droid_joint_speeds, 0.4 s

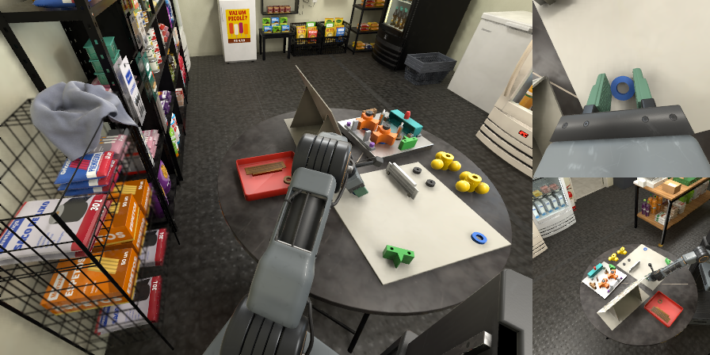R joints 77 53 77 -52 45 -79, 92 -611 29, -49 -38 -78, -62 79 0, 36. Torso joints 380. Base. Head -54 43. Camera -12 100 673, 43 -60 -68, -81 -58 0

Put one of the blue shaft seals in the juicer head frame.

[-0.03, -0.26, 0.13, 0.09, 0.09, -0.13, 1.00, 0.001, 0.000, 0.000, 0.000, 0.00, 0.00]
